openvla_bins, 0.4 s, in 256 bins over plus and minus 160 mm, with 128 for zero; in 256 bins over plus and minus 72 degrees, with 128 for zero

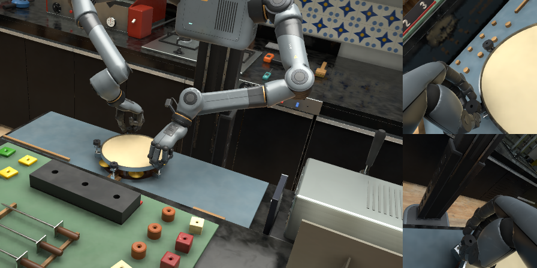R -262 -23 1511, -13 86 49, 82 -19 55, 17, tips 17 32 122, 25 64 124, 6 67 124, -13 41 64. L -130 90 1348, -13 87 48, 58 -32 75, 18, tips 17 -30 122, 25 -66 124, 6 -62 122, -13 -40 64. Base. Camera 815, 14 -87 -48

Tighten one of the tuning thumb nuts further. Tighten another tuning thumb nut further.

129 128 129 124 153 142 4 128 122 131 129 131 129 128 131 129 128 128 125 127 128 128 124 153 141 4 129 123 125 128 133 126 128 132 126 128 128 125 128 128 128
